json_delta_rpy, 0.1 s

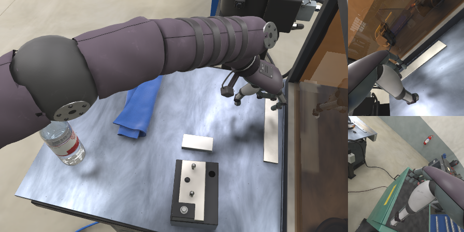R 475 -326 465, 0 0 -100, 100 0 0, 114, tips 15 -24 137, 21 109 141, 4 109 141, -13 110 136, -28 111 118. L 619 720 43, 0 14 -99, -100 -3 -1, 53, tips 15 5 140, 15 -90 141, 6 -35 80, -9 -32 70, -22 -32 63. Camera 518 250 639, -15 54 -83, 97 23 -2

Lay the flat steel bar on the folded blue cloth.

{"left": {"position": {"x": 4.5, "y": 0.9, "z": -1.2}, "rotation": {"roll": 1.1, "pitch": -0.1, "yaw": 0.0}}}
